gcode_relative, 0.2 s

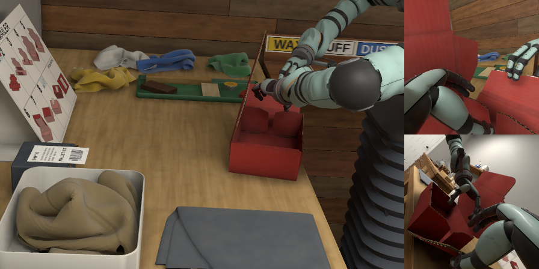R 360 -203 101, 30 48 -82, 44 70 57, 52, tips 12 7 104, 18 72 105, 4 71 105. L 407 -81 109, -21 -63 -74, -80 55 -24, 58, tips 13 -4 105, 18 -74 105, 3 -74 105. Base. Camera 615 1386 645, -2 -92 -40, -100 -1 7

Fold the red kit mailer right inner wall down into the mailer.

T1 G91 G1 X0.0 Y0.0 Z0.0 A0.0 B0.0 C0.0 S51.8
T2 G91 G1 X1.8 Y9.3 Z-4.3 A3.0 B-1.8 C-2.4 S50.1
T2 M100 (thumb) -0.1 -1.6 0.0
T2 M100 (index) 0.0 2.1 0.0
T2 M100 (middle) 0.0 2.5 0.5
